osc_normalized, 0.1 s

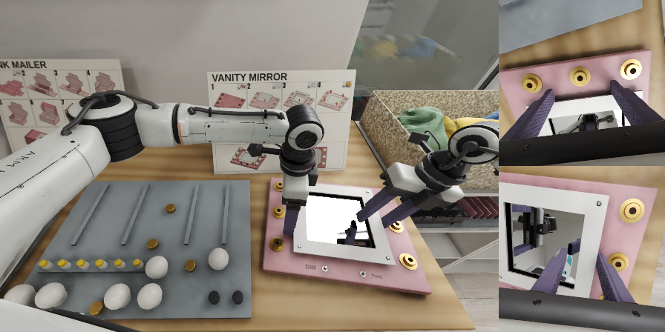R 479 -216 44, -3 23 -97, 10 -97 -23, 52. L 458 -11 38, 0 -5 -100, 99 10 -1, 100. Base. Camera 148 19 515, 67 16 -73, 23 -97 0

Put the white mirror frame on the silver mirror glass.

[0.001, 0.000, -0.004, 0.000, 0.000, 0.000, 0.22, 0.000, 0.000, -0.002, 0.000, 0.000, 0.000, -0.57, 0.000, 0.000, 0.000]
